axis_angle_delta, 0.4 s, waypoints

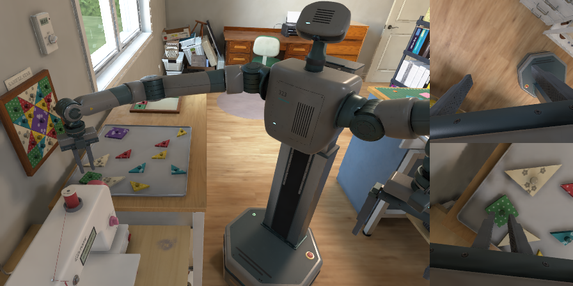R 728 -520 905, 0 1 -100, -98 18 0, 28. L 440 434 1118, 0 0 -100, 0 -100 0, 128. Base. Camera 954 390 1594, -60 -57 -56, -71 70 5

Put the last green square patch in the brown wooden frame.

right position: -0.3 0.0 -3.6; rotation: 0.29 -0.91 -0.29 0.1
left position: 0.0 0.0 0.0
base: 0.0 0.0 0.0
